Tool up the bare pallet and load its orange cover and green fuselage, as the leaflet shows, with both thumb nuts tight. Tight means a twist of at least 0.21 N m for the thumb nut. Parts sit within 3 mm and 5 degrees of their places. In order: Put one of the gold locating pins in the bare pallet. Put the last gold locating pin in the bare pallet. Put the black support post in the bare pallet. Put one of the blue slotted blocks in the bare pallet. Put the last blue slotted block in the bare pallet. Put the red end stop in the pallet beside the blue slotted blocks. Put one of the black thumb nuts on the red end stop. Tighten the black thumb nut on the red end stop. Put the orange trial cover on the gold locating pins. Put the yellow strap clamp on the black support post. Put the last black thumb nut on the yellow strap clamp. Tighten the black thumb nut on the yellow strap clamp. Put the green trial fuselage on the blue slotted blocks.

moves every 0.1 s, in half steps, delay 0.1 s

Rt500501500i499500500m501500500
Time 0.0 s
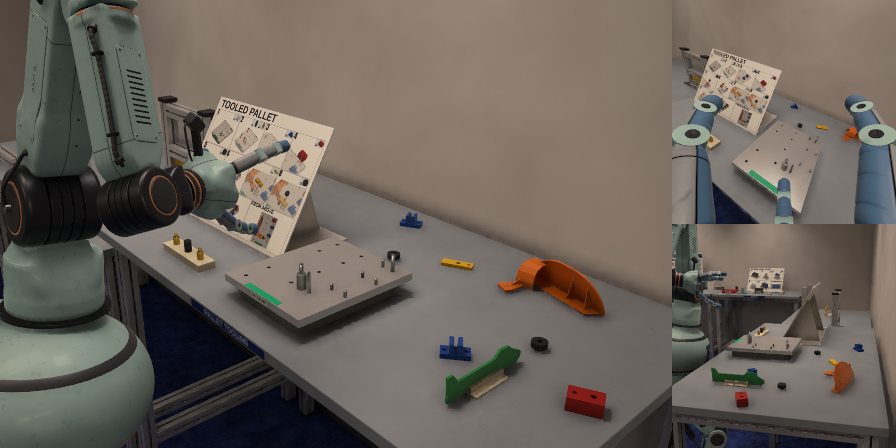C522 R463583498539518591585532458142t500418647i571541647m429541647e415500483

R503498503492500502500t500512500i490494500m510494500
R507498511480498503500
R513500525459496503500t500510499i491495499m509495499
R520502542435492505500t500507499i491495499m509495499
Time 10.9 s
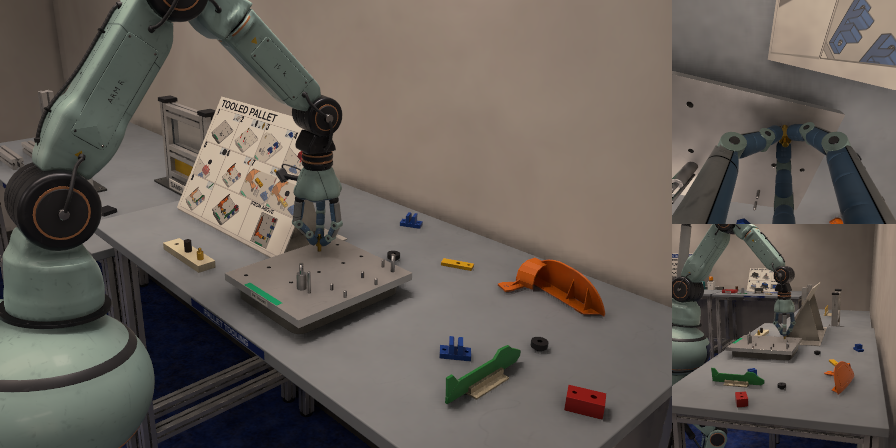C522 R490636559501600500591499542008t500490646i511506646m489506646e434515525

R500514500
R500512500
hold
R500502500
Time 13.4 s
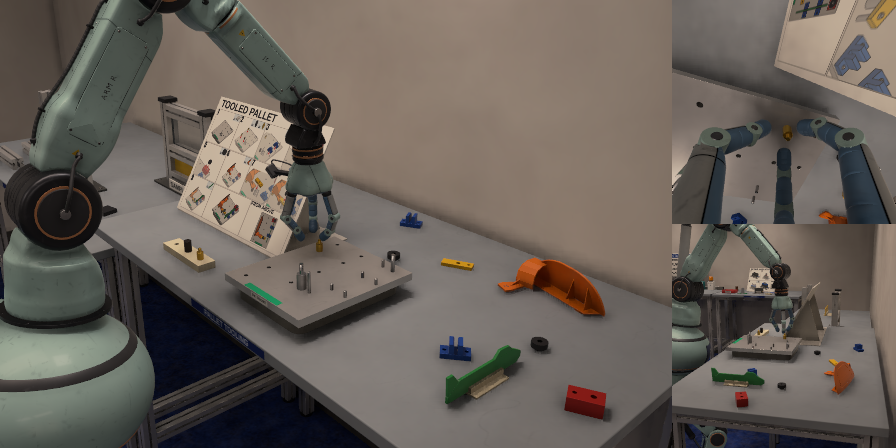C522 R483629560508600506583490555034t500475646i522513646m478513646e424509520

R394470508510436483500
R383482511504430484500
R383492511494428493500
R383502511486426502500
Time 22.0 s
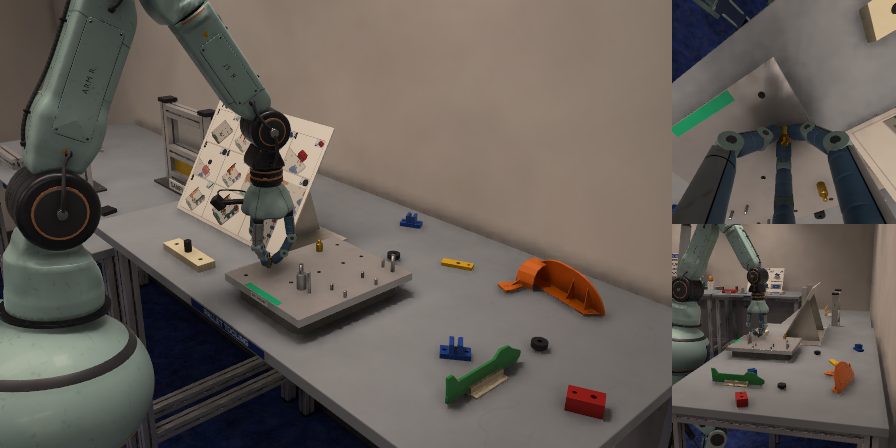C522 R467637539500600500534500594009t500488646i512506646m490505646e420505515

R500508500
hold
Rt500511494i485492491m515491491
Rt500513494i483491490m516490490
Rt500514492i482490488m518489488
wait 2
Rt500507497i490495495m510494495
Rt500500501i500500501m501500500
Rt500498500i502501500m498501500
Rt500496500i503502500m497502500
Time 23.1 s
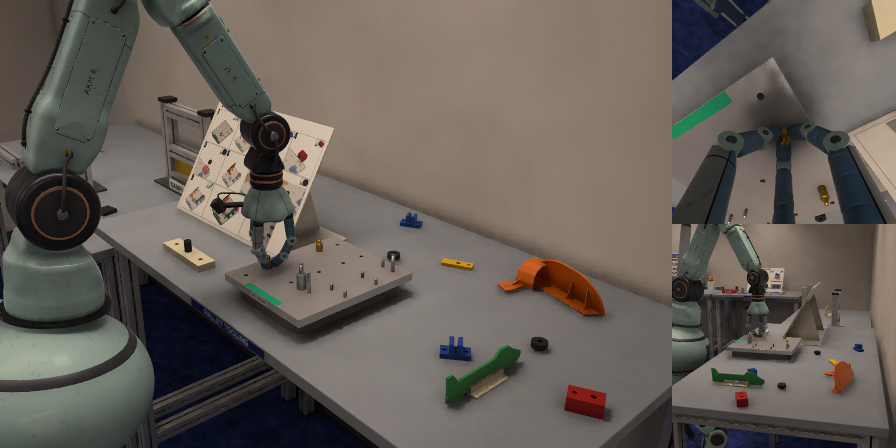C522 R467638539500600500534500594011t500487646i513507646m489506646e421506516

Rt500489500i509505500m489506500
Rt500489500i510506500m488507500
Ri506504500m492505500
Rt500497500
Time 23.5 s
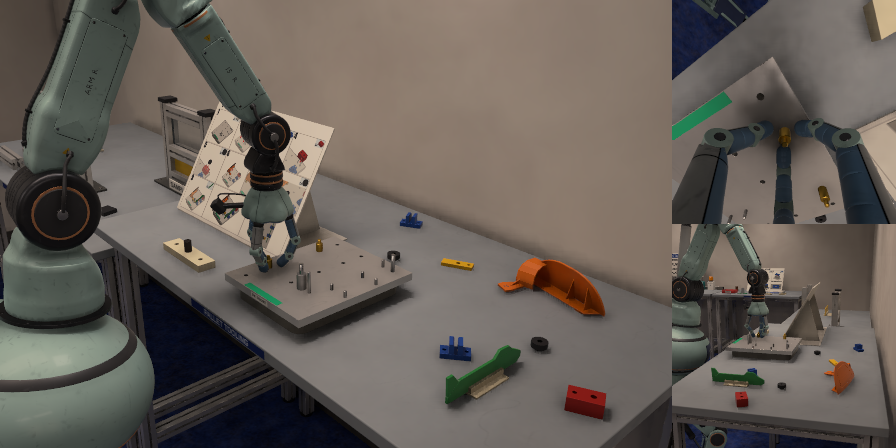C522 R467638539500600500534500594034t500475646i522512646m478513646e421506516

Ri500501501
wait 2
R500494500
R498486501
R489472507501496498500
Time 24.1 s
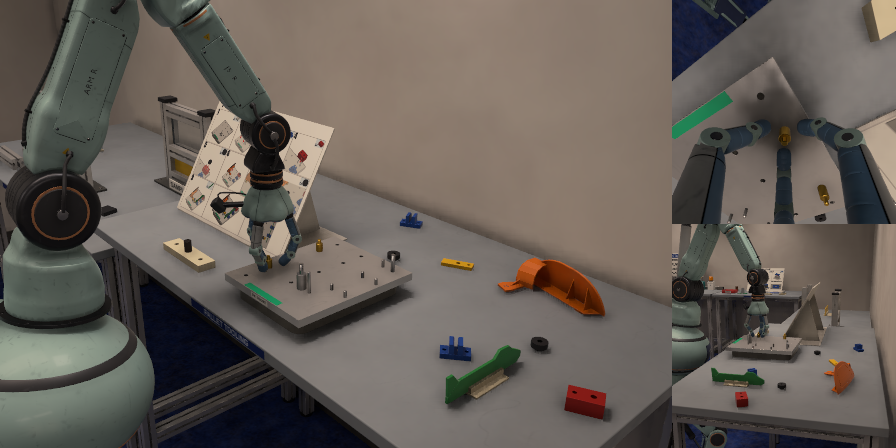C522 R467637539500600500534500594035t500475646i522513647m478513646e420505515

R479460514503490497500
R458454528503478497500
R439456543503468495500
R422466556503460497500
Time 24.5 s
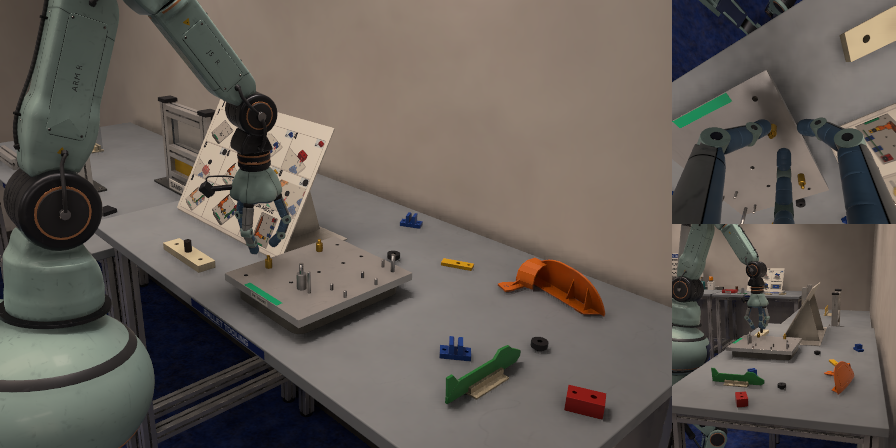C522 R457627547504600503516497599035t500475646i522513647m478513646e409501510

R411480563502456499500
R406492567500452500500
R406500567499452502500
R408512566497452505500
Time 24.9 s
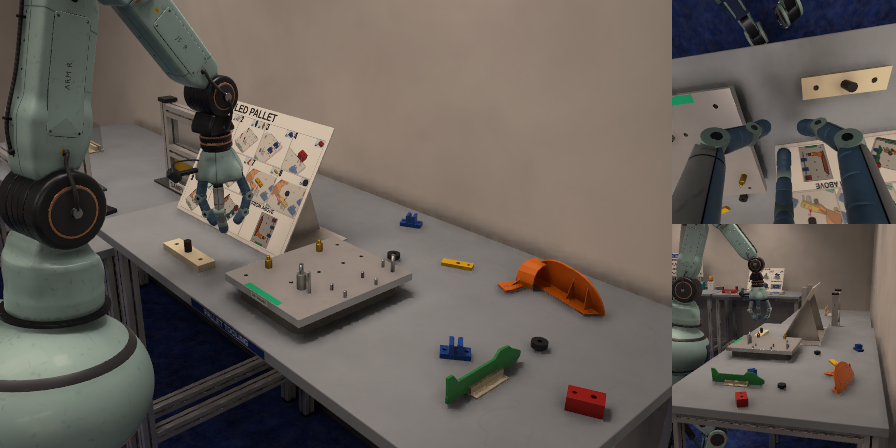C522 R437625561503600503481497598035t500475646i522513647m478513646e402500508

R413524563497456505500
R429534550497464505500
R446538537497472503500
R467534525497484503500
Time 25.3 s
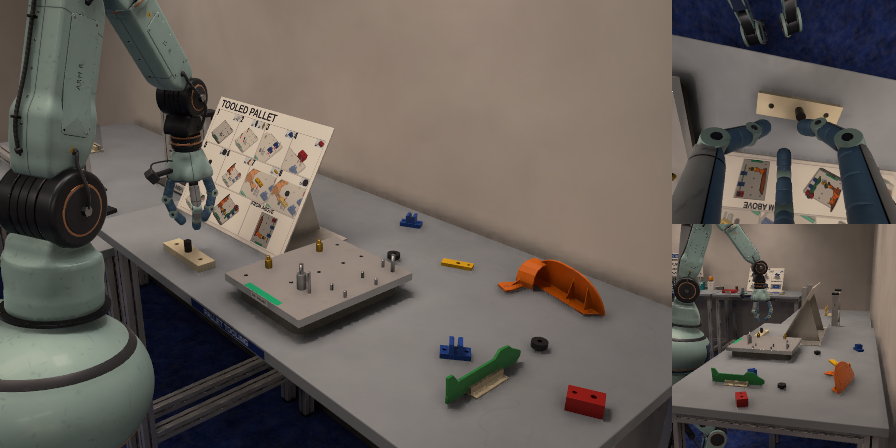C522 R424631570501600501459500591035t500475646i522513647m478513646e404502517

R485524512499492502500
R495512503
hold
hold
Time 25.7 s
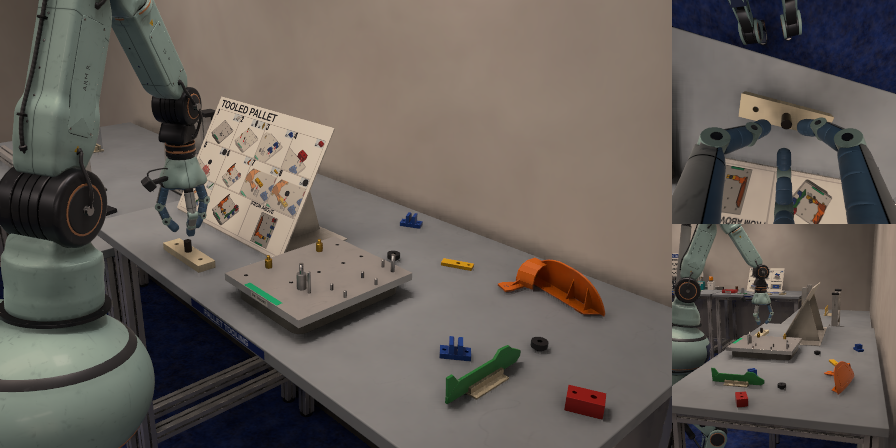C522 R422634572500600500456500590035t500475646i522513647m478513646e405504521

hold
hold
R500510500
R498520501
R496532501
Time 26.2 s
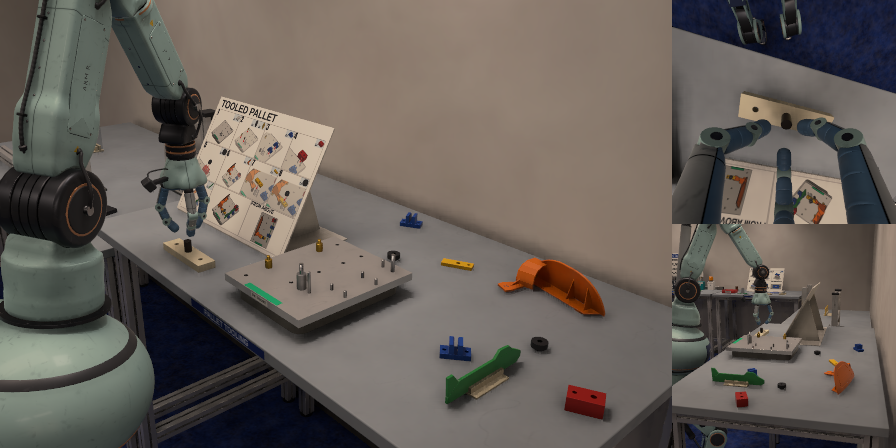C522 R422636572500600500456500590035t500475646i522513647m478513646e405504523

R496538501
R498532501
R500522500
R500512500
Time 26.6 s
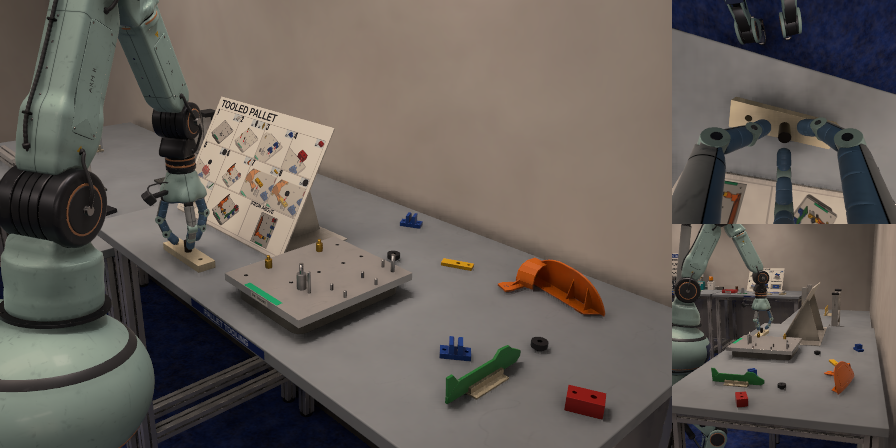C522 R421643572500600500456500590035t500475646i522513647m478513646e407507528

hold
hold
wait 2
Rt500504501i495497500m504498501
hold
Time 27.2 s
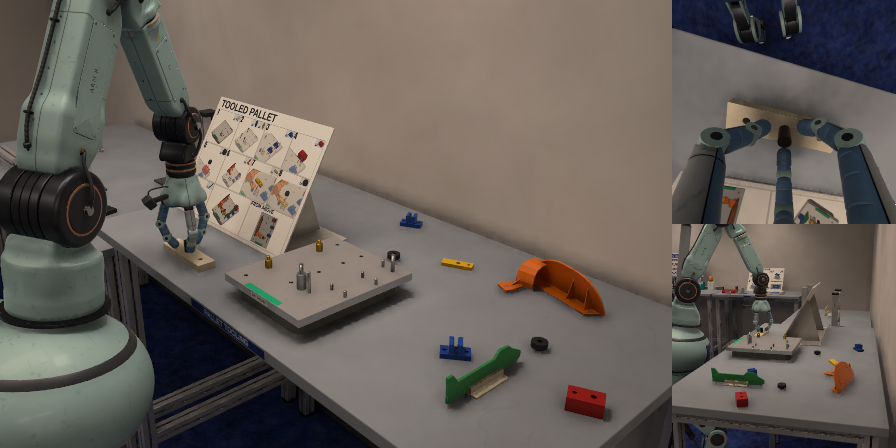C522 R421643572500600500456500590035t500475646i522513647m478513646e407507529

Rt500505500i495497500m504498500
Rt500506500i495497500m505497500
Rt500506500i495497500m505497500
Rt500505500i495497500m505497500
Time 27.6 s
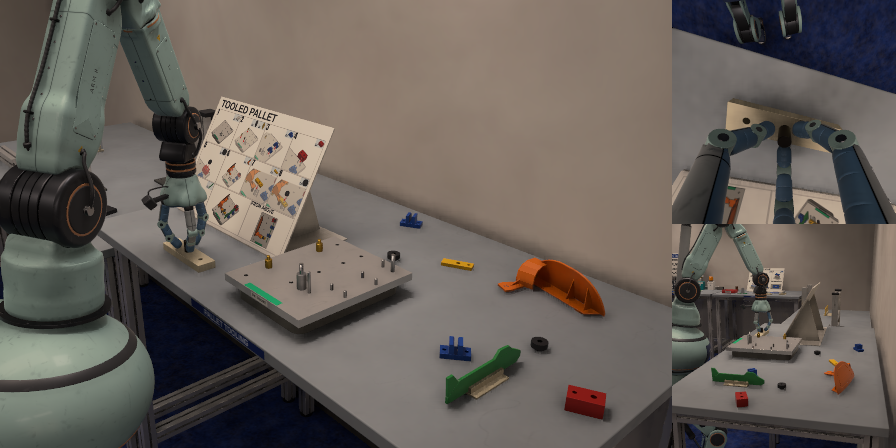C522 R421643572500600500456500590019t500483647i515509647m484509647e407507528

Rt500506500i495497500m505497500
Rt500506500i495497500m505497500
Rt500501500i498499499m502499499
Rt500506496i491494494m510494494
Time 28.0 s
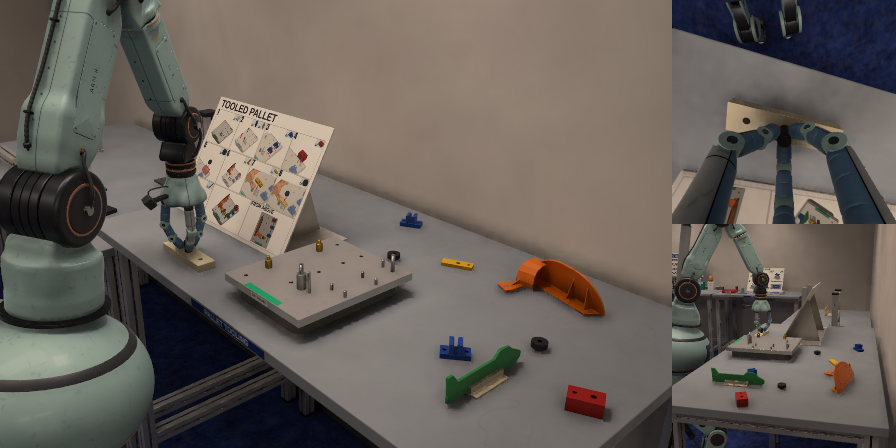C522 R421643572500600500456500590013t500486648i512507648m487508648e407507528

Rt500512493i483490489m517490489
Rt500517490i479488485m522488485
Rt500516491i479489486m521489486
hold
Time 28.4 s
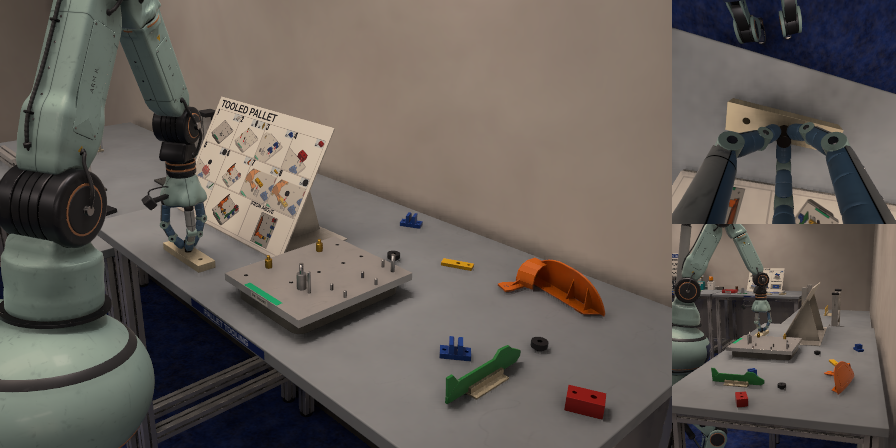C522 R421644572500600500456500590010t500488646i511506646m488507646e407507529

Rt500515492i480489487
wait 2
R500496500
R500490500
R500484500
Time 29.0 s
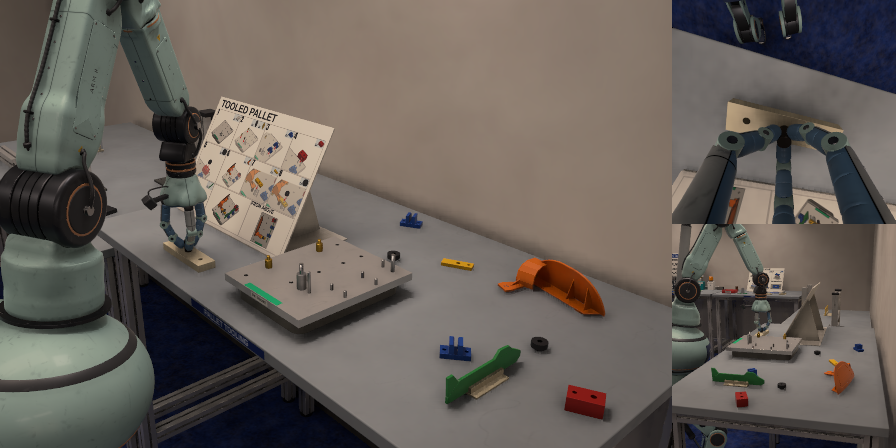C522 R421643572500600500456500590010t500488646i511506646m488507646e407507528

R499476498
R500468500
R500464500
R500468500
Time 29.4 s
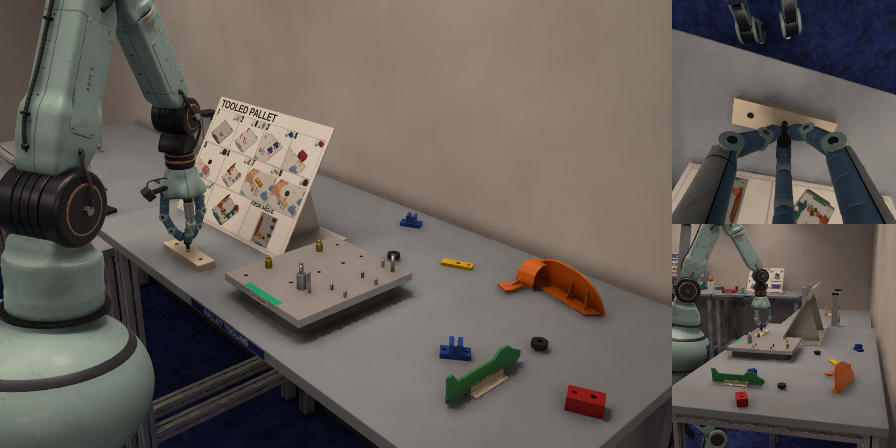C522 R421636572500600500456500590010t500488646i511506646m488507646e405504522

R500476500
hold
R500498500
hold
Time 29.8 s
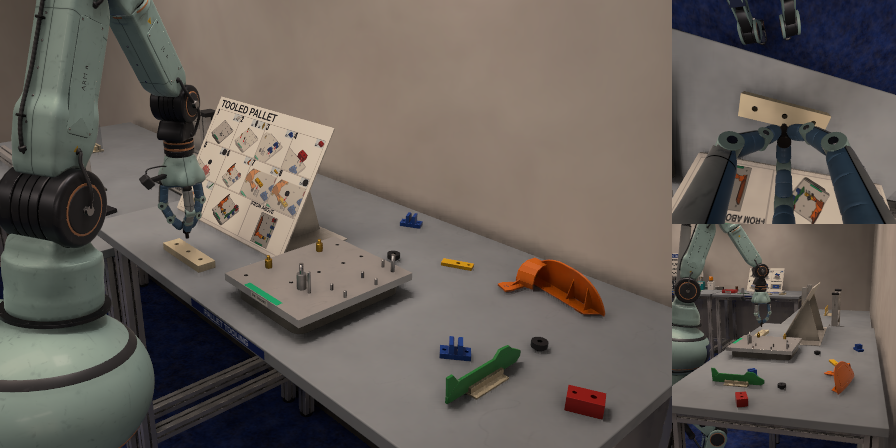C522 R421633572500600500456500590010t500488646i511506646m488507646e404503520

hold
hold
R509488494500504500500
R522476482502508499500
R542466464504516499500
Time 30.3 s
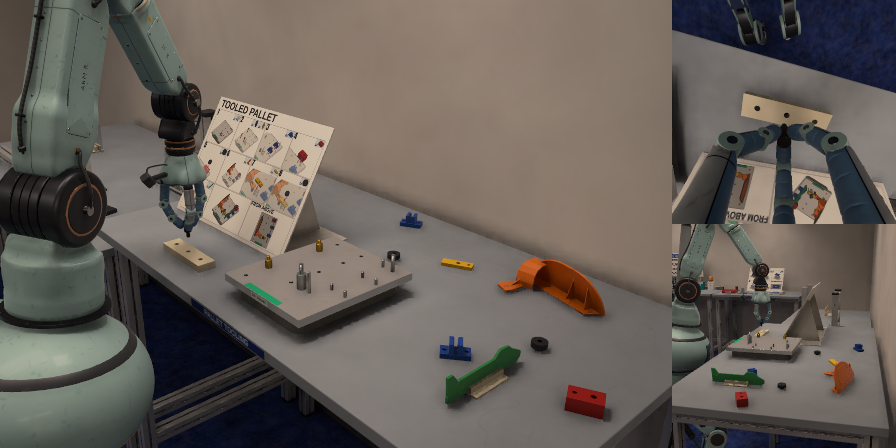C522 R423631570500600501458499591010t500488646i511506646m488507646e404502517

R563460448504526499500
R582462436501532498500
R594470427501536498500
R597480422501540498500
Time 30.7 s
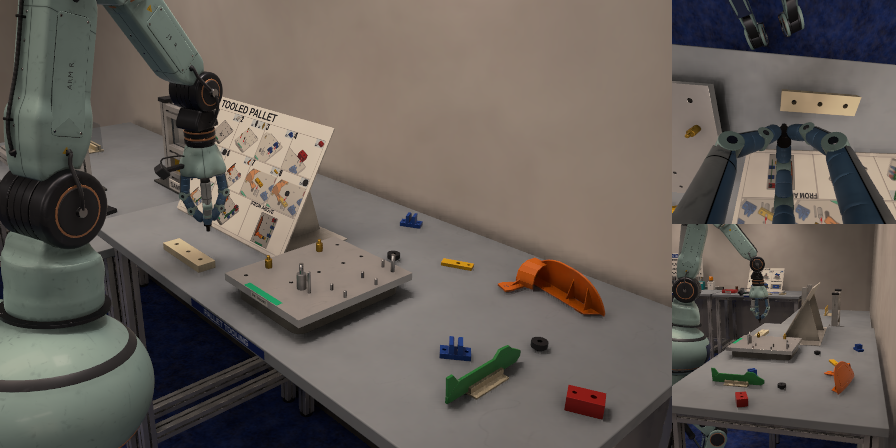C522 R442622555502600504484496599010t500488646i511506646m488507646e402499507

R596488418499540498500
R597496416499540496500
R597502416499540496500
R596514416498540499500
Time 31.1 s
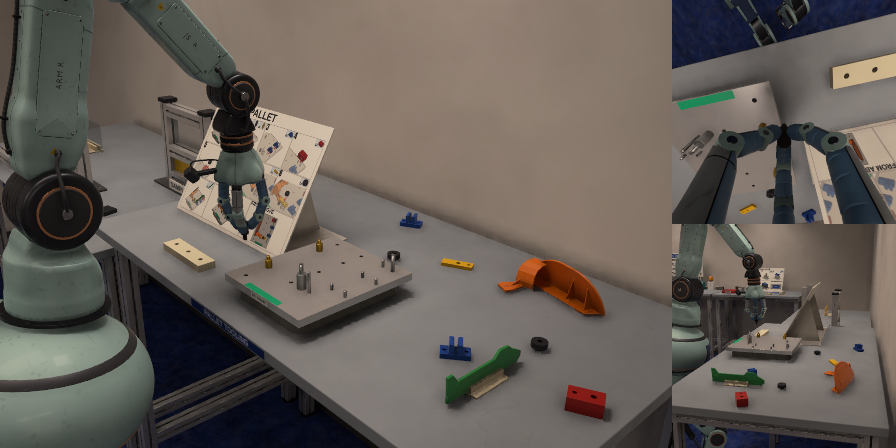C522 R463622537503600504513496599010t500488646i511506646m488507646e404499506

R591526424496536501500
R577536438495530503500
R558542453495524503500
R534536472497514503500
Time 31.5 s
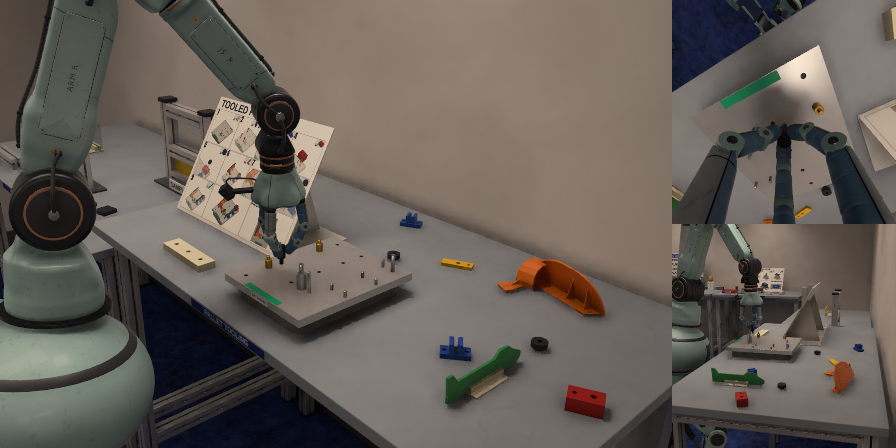C522 R476629525501600501532499595010t500488646i511506646m488507646e418503509

R515526488496506501500
R503514497i479490487m521490487
hold
hold
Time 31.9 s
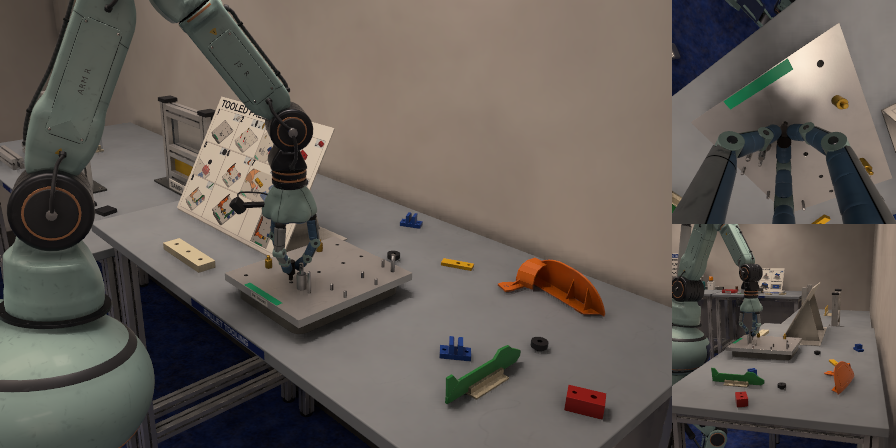C522 R478632524500600500535500594010t500488646i511506646m488507647e422505510

hold
hold
R500502500501500498500
R500504500
R498506501501500498500
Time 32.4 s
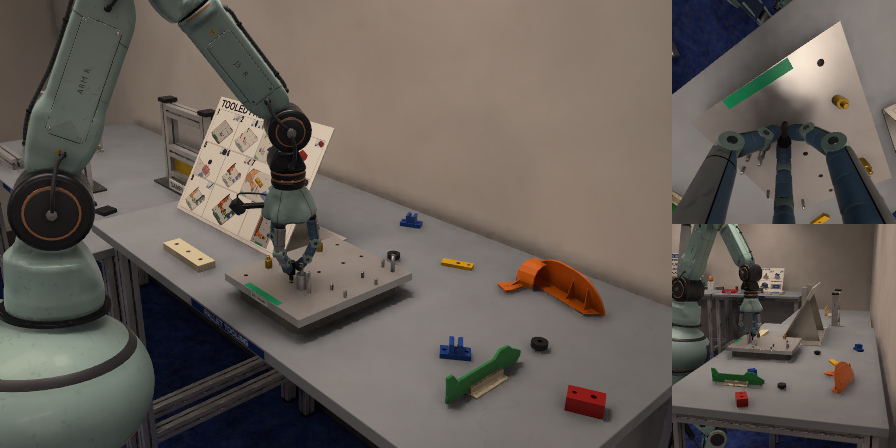C522 R478632524501600500535499594010t500488646i511506646m488507647e422505510

R498510501
R500512500
R500514500
R500514500
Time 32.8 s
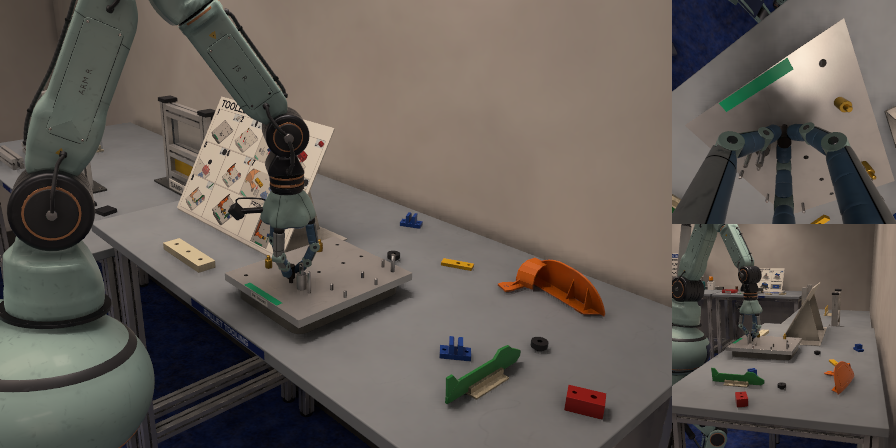C522 R478635524502600501535499594010t500488646i511506646m488507647e424505511

R500512500
R500508500
hold
hold
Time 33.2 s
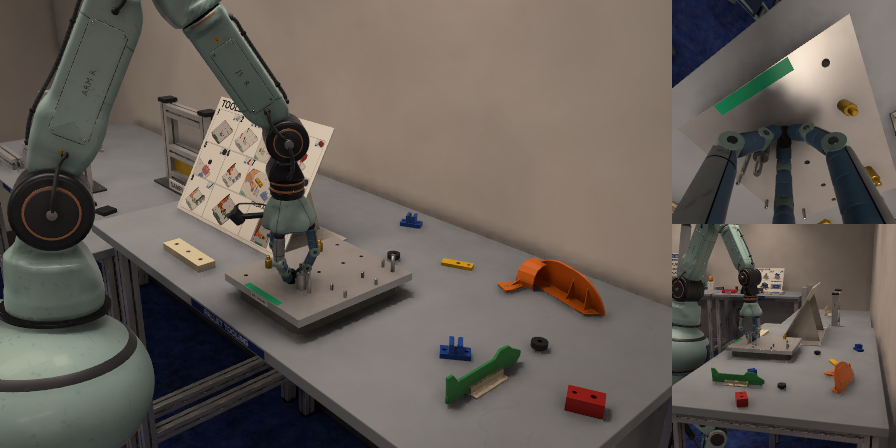C522 R478637524502600501535499594011t500487646i512507647m487507647e425506511

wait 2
Rt500508496i489495494m512495494
Rt500500499i499500500m501500500
Rt500498500i502501500m498501500
Rt500496500i503502500m497502500
Rt500490500i509505499m492505499
Rt500486500i513507499m488507499
Rt500490500i510505500m491505500
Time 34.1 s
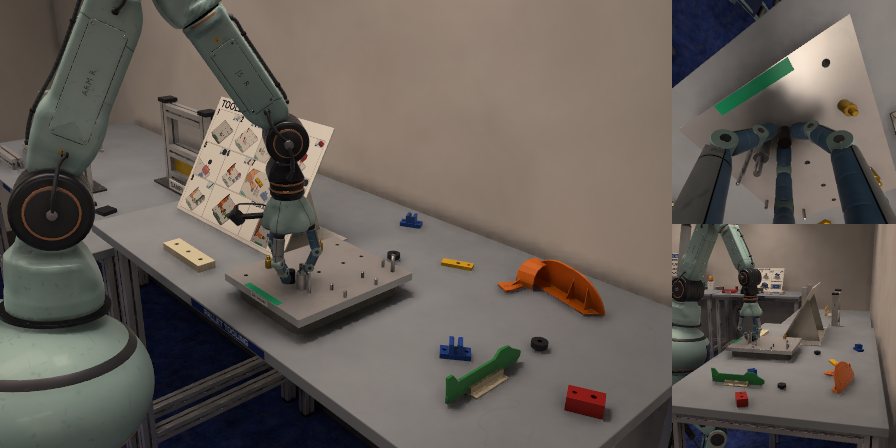C522 R478637524502600501535499594029t500477646i519511646m480512646e425506511

Rm496503500
Ri501501501
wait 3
R500494500
R502484499
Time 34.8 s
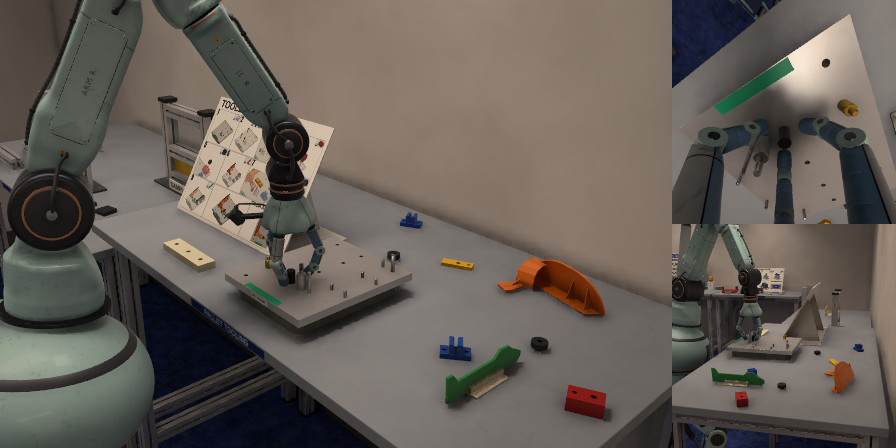C522 R478636524502600501535499594040t500472646i524514647m476514646e425506511

R505464497501500498500
R512444491503498495500
R528428480503498489500
R544422472505496480500
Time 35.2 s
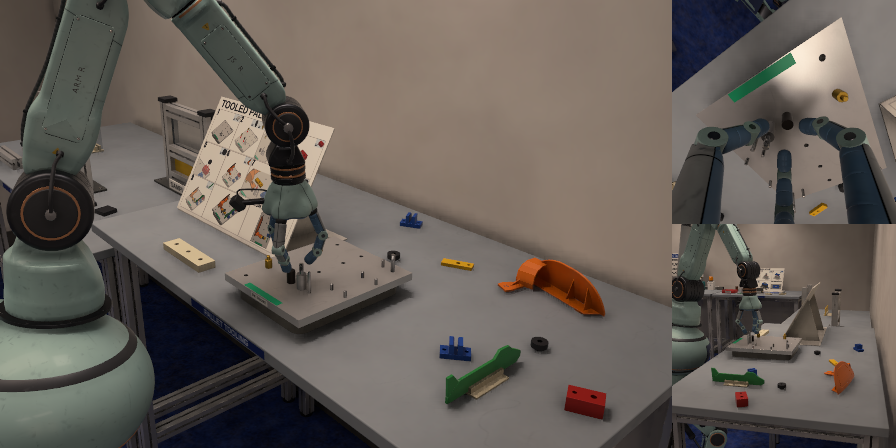C522 R482625522507600502534496594040t500472646i524514647m476514646e417502507

R562430461505496472500
R576444451503496466500
R586460444502494468500
R592474440499494471500
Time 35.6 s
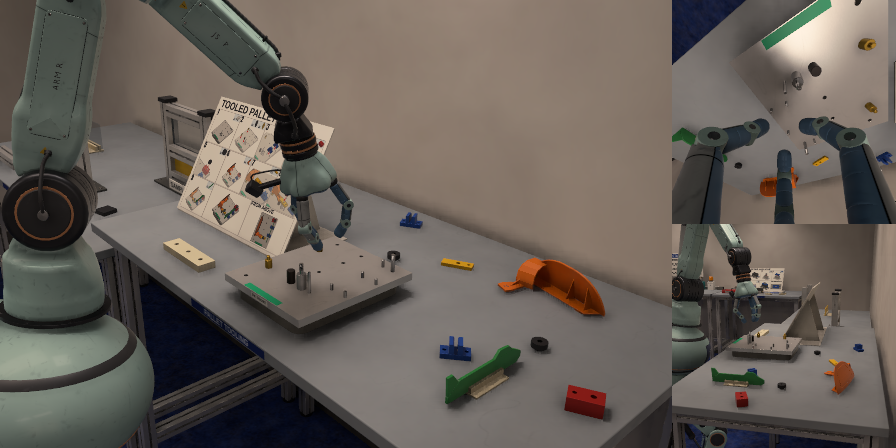C522 R498612512528596506528486595040t500472646i524514647m476514646e411500503

R595488439494494479500
R599498438493494489500
R601510438492496500500
R598520441490496509500
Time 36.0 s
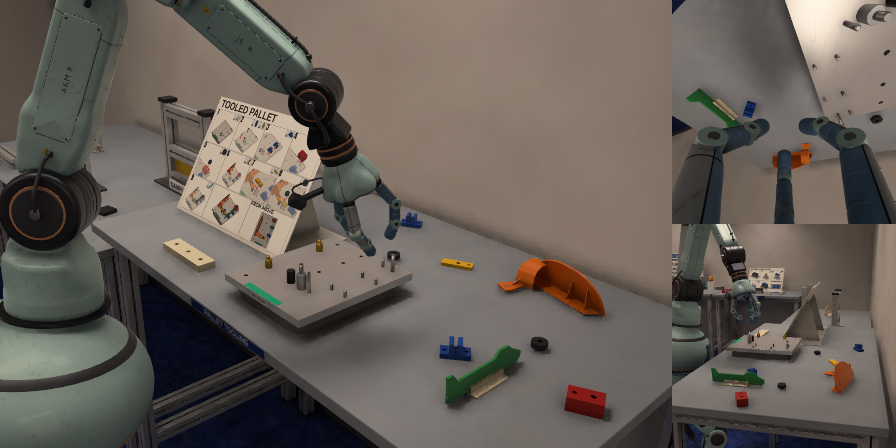C522 R519611498536593504523488597040t500472646i524514647m476514646e425504501

R598532441491494519500
R593544444493494527500
R583560449496496530500
R571570456496496532500
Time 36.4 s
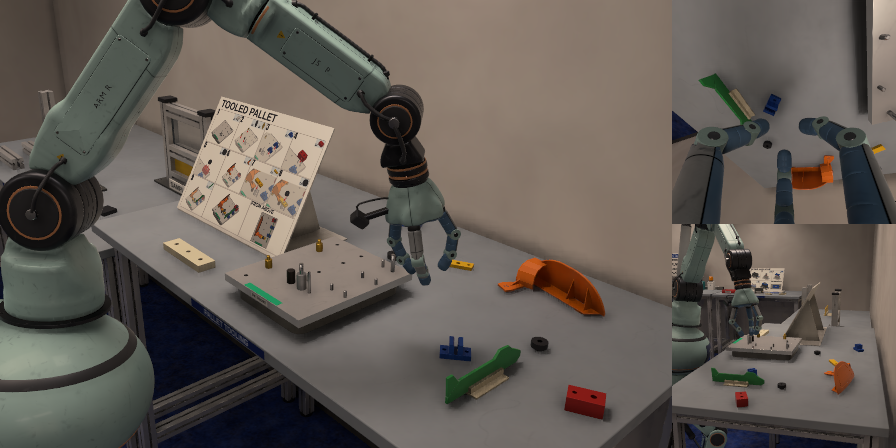C522 R538620486517599500520496598040t500472646i524514647m476514646e451519495

R551574468497496528500
R534568480499498519500
R518552489501500510500
R507530496501500504500
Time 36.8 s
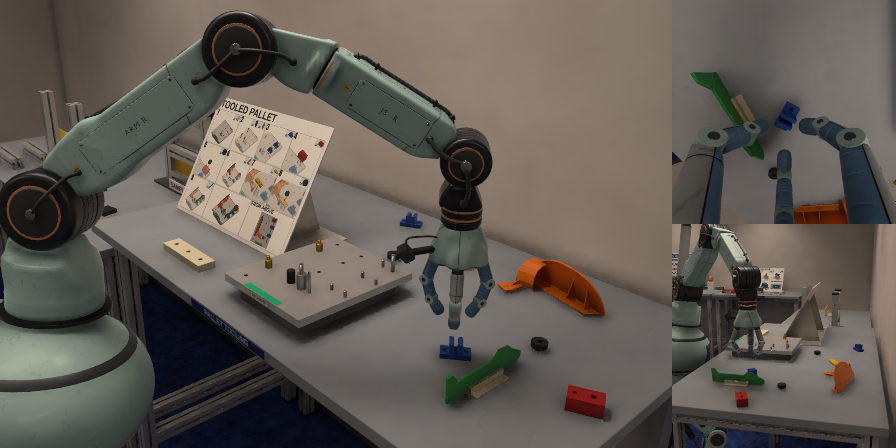C522 R546635480500600500518500598040t500472646i524514647m476514646e468536491

R502512499
hold
R500502500
hold
hold
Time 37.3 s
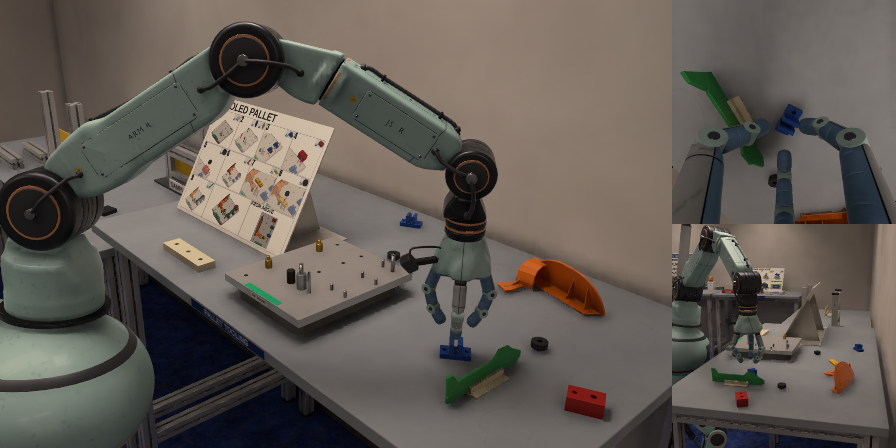C522 R547636480500600500518500598040t500472646i524514647m476514646e469537491

hold
R501504502
R503512505500498500500
R506524507
R504532507500498500500
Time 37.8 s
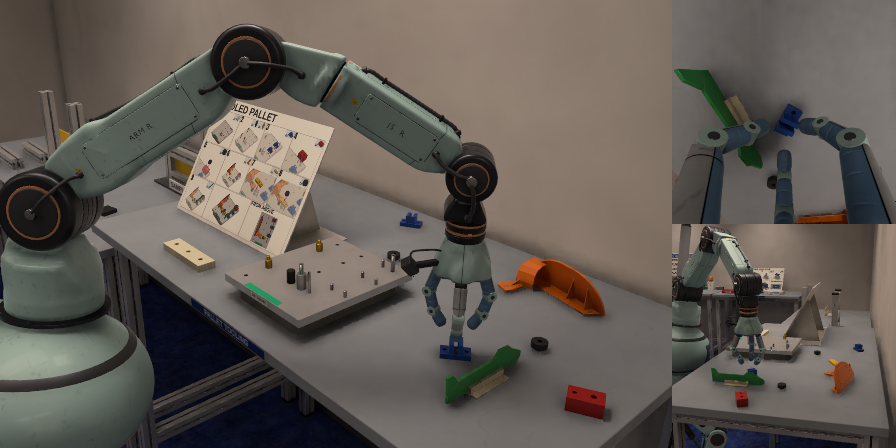C522 R547639481500600500517500598040t500472646i524514647m476514646e470539491

R503532505500498500500
R502530501
R500524500
R500514500
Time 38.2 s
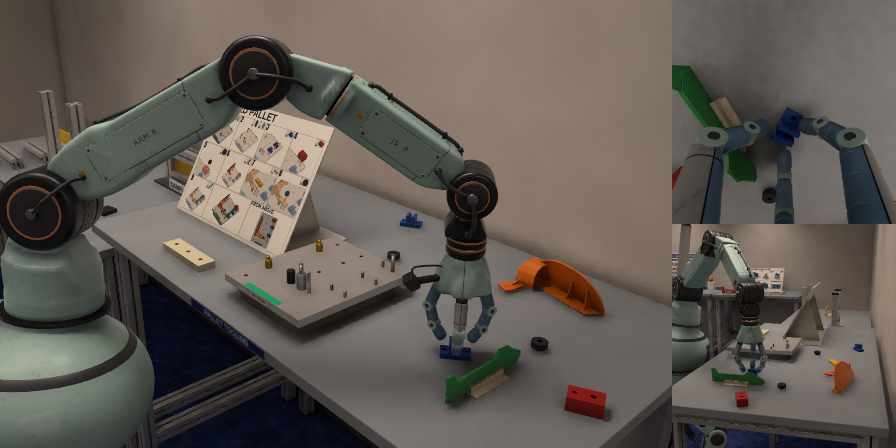C522 R548645482500600500516500599040t500472646i524514647m476514646e472542491

R500508500
hold
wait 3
Rt500509501i495497500m508495501
hold
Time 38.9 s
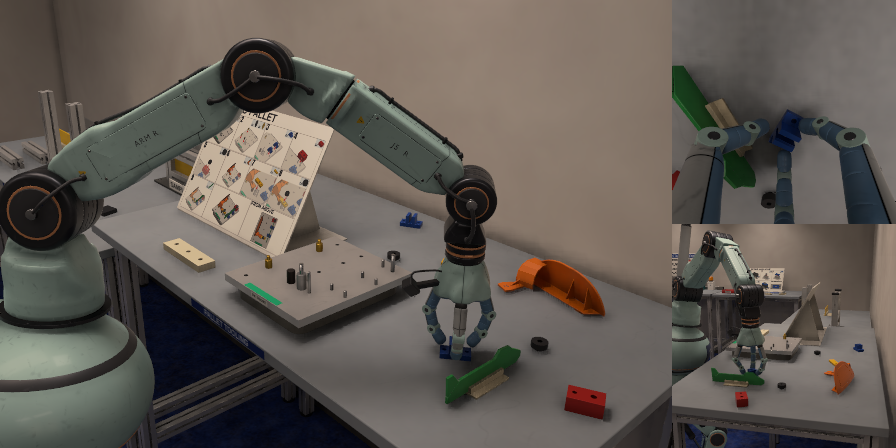C522 R548646482500600500517500599039t500473646i524514647m476514646e472542491

Rt500505500i495497500m504497500
Rt500503500i495497500m503498500
Rt500505498i495497498m506496497
Rt500509497i490494495m511494495
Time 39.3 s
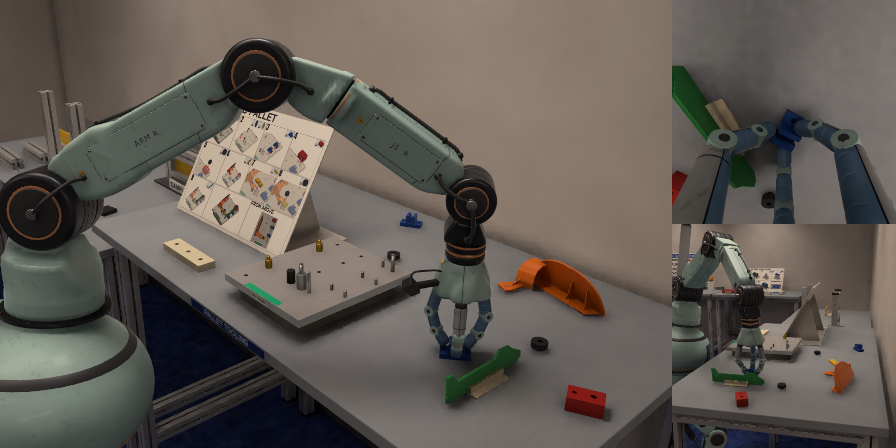C522 R548646482500600500517500599024t500481647i518511647m482510647e472542491

Rt500499500i497499499m502500499
Rm501500500
hold
Ri497499500
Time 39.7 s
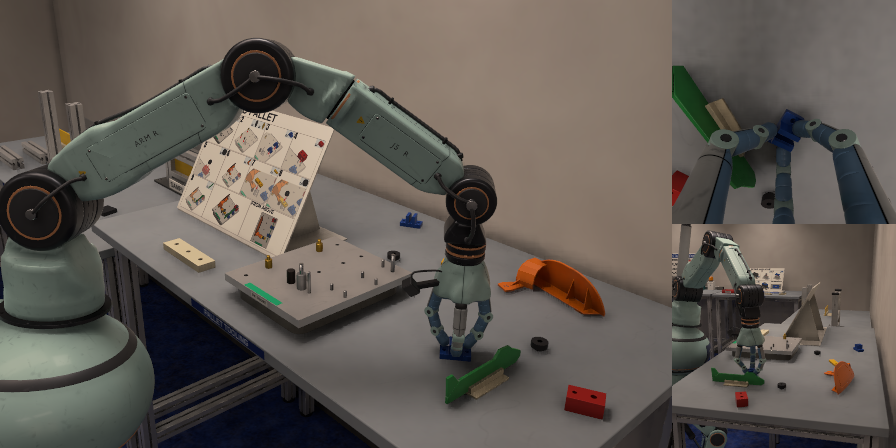C522 R548646482500600500517500599023t500482646i518510647m483509647e472542491

R500498500i496499499
R500496500i496499499m503500499
R500488500
R500476500i496499499m504500499
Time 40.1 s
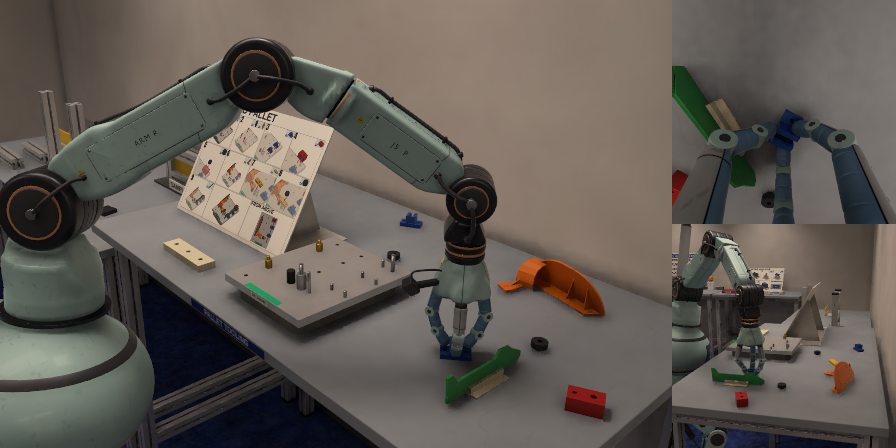C522 R548646482500600500517500599023t500481646i517509647m482509647e472542491

R500468500
R500470500i495500499
R500478500m505499498
R500490500
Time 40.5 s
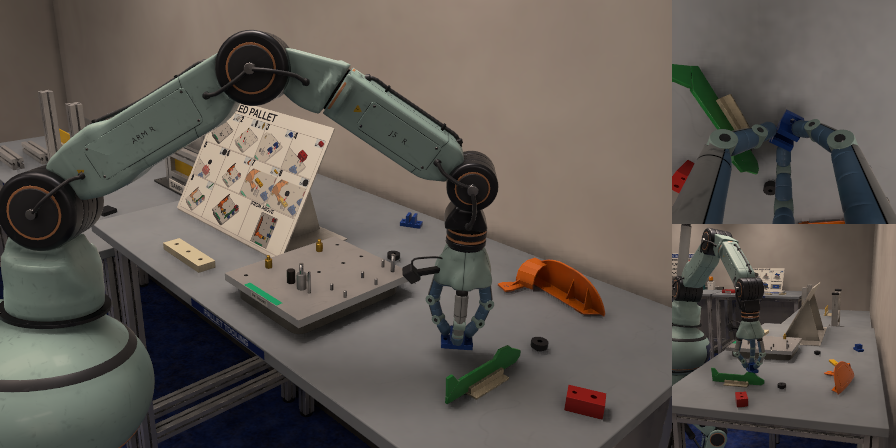C522 R548640482500600500517500599023t500481646i517509647m482510647e470539491

Ri495499498
Rm505499498
Rm506499498
hold
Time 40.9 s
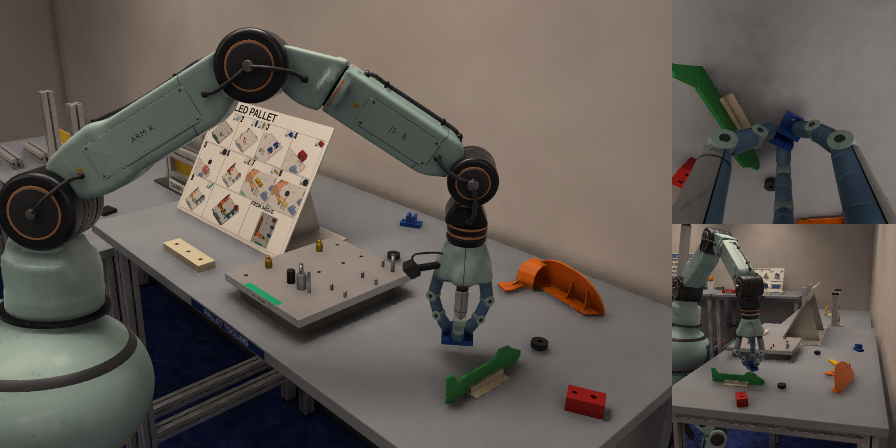C522 R548639482500600500517500599023t500481646i517510647m483509647e470539491

Ri494499497
hold
Rm507499498
hold
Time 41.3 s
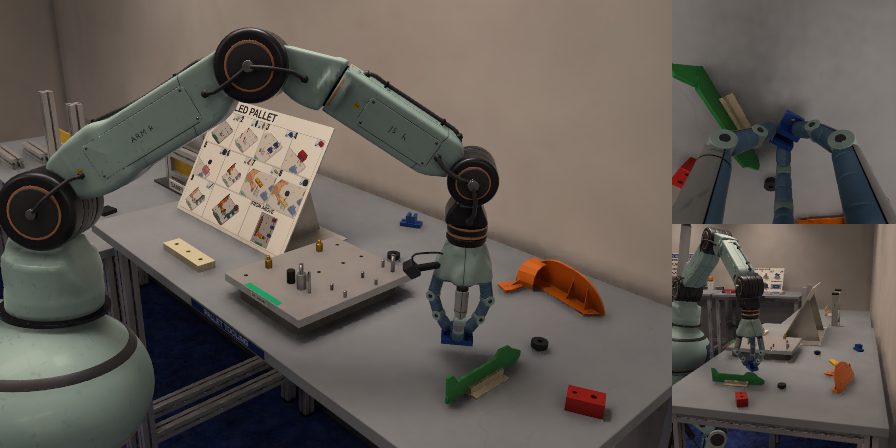C522 R548639482500600500517500599022t500481646i517509647m483509647e470539491

hold
R491490506499504496500
R479478514499508490500
R456464528502518483500m508499497
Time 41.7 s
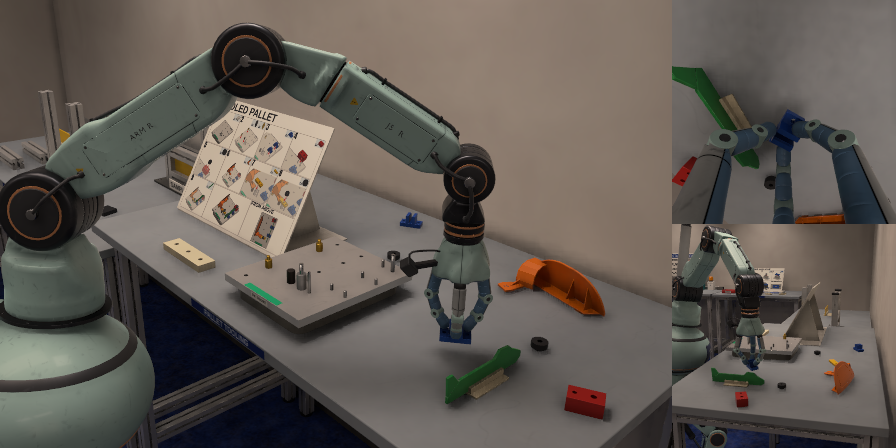C522 R546637483504600500519500598022t500481646i517510647m483509647e467534493

R434456540503528481500i493499497
R417456551505534480500
R408460558507538486500
R405468561507542496500
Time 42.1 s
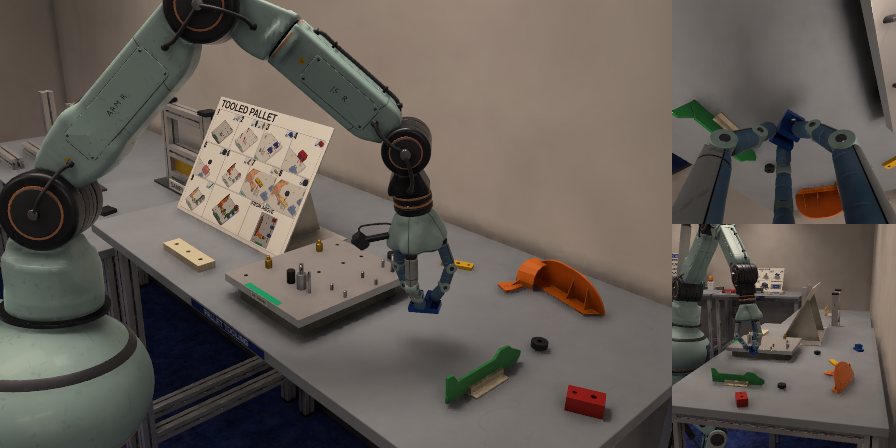C522 R529628494518598500542492590022t500481646i517510646m483509647e448516500

R401476564507544504500m508500497
R402490566502544516500i492498498
R409502562499540527500
R425514551494534531500m508499497
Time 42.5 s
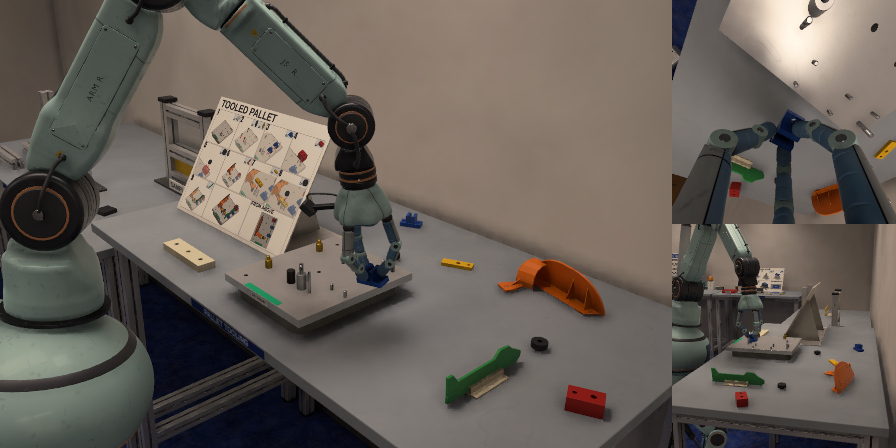C522 R508625508509600498569495572022t500481646i517509647m483510647e435509506

R446522537491526527500
R469522523495516518500
R486518510498508509500i491499497m509499497
R497510503499502504500
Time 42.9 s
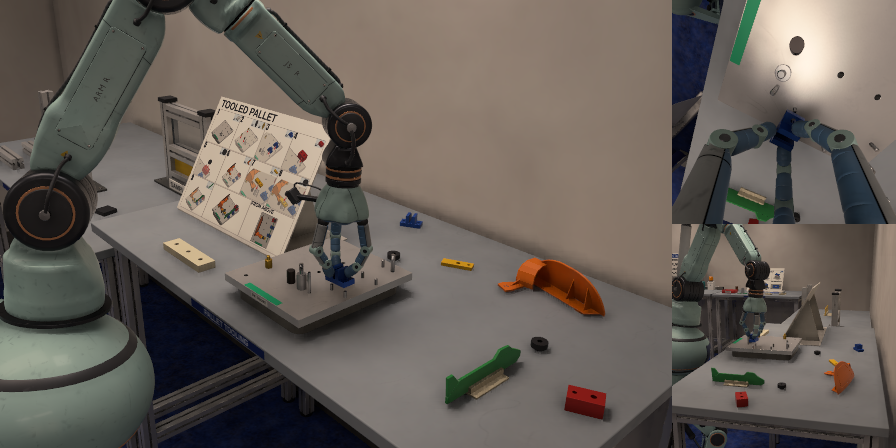C522 R499629513495600493578508562022t500481646i517509647m483510647e437511509

R500504500i491499496
hold
R500500500i490499496
hold
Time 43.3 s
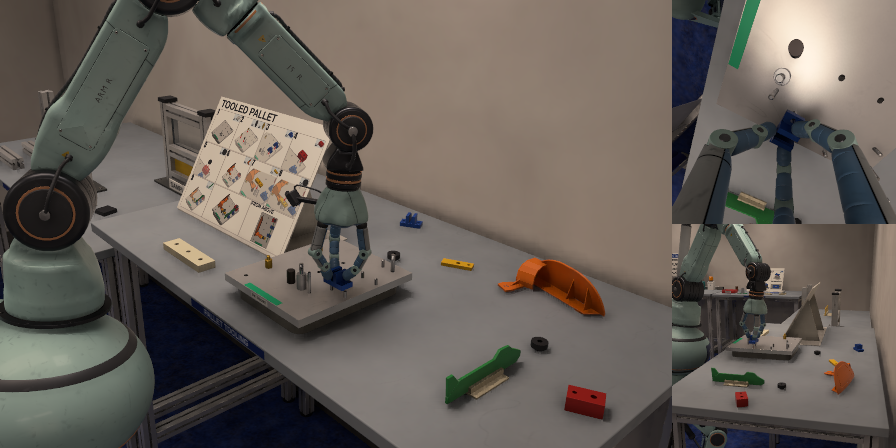C522 R499630513494600493578509562022t500481646i517509647m483510647e437511509

hold
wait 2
R502502501499500502500m510498496
R503506503
R502510501499500502500
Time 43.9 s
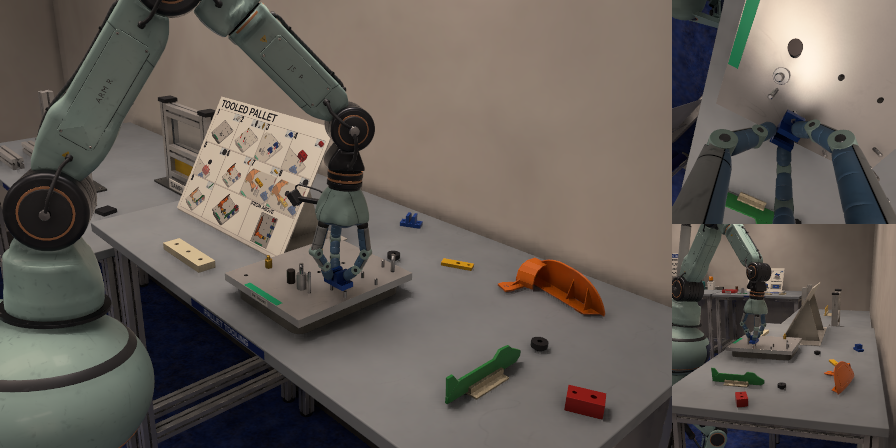C522 R500631514493599492578510562022t500481646i517509647m483510647e439512509

R500510500499500502500
R500508500i490499496
R500510500
R500514500
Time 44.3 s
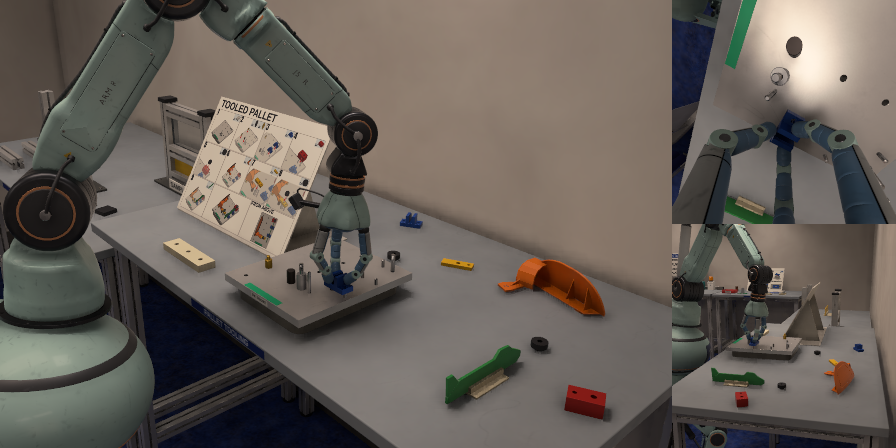C522 R500633514492599492578511562022t500481646i517509647m483510647e440513510

R500514500i489498496
R500512500
Rm511498495
R500502500i489499496
